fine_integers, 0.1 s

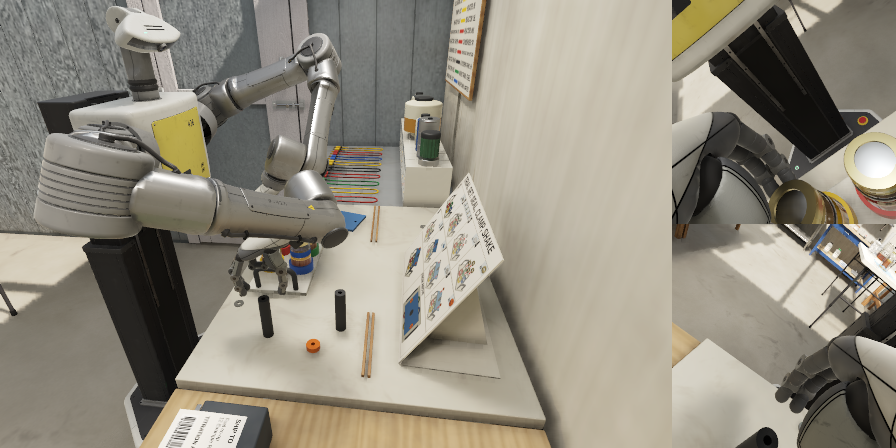R 406 -294 126, 0 0 -100, -100 0 0, 61, tips 12 12 134, 26 90 135, 6 89 135, -11 43 71. L 340 -48 124, 16 -1 -99, 99 0 16, 43, tips 14 -20 134, 25 -80 135, 6 -78 135, -11 -47 60. Base. Camera 650 -870 583, -13 88 -46, 99 13 -2
40637,-29385,12583,-22177,22226,33,6134,1224,1192,13403,2551,8972,13534,647,8921,13495,-1071,4337,7126,34028,-4777,12382,21343,21321,1642,4336,1351,-1958,13379,2546,-8018,13523,615,-7809,13527,-1072,-4677,6038,0,0,0

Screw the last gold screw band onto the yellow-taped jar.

40651,-29373,12585,-22176,22225,32,6144,1239,1136,13422,2617,9052,13488,641,8964,13486,-1069,4337,7136,34265,-4764,11988,21899,21886,529,2855,1551,-6258,11879,2339,-5777,12924,560,-5565,12707,-1071,-4609,6072,-3,7,-2
